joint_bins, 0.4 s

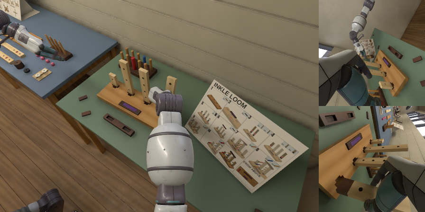R joints 120 40 -76 90 95 -47 -75, 914 -53 957, 72 12 -69, -23 97 -7, 23, tips 21 28 153, 23 86 155, 9 56 78. L joints 153 94 -92 118 119 -62 -67, 612 429 1080, 58 0 -82, -14 98 -10, 37, tips 21 -19 153, 21 -97 155, 9 -54 93. Torso joints 279. Base. Camera 545 -456 1637, 36 46 -81, 76 -65 -3

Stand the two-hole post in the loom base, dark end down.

123 119 127 124 123 131 115 16 129 128 127 128 128 128 128 128 128 128 128 128 128 128 128 128 78 128 128 128 128 128 128 128 128 128 128 128 128 128
